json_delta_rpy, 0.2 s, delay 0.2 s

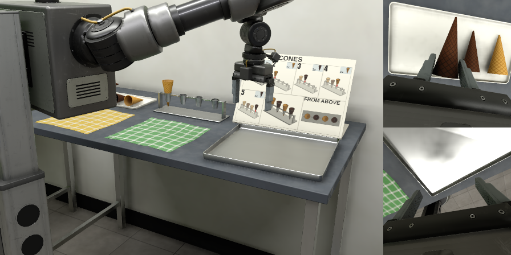R 500 -350 1034, 0 0 -100, 0 -100 0, 110. L 575 552 932, 40 8 -91, 18 -98 0, 46. Base. Camera -501 -1082 1369, 67 67 -32, 70 -71 0

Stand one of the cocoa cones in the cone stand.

{"left": {"position": {"x": 8.6, "y": -39.0, "z": 25.1}, "rotation": {"roll": 0.0, "pitch": 1.2, "yaw": -17.8}, "grip": 0.41}}
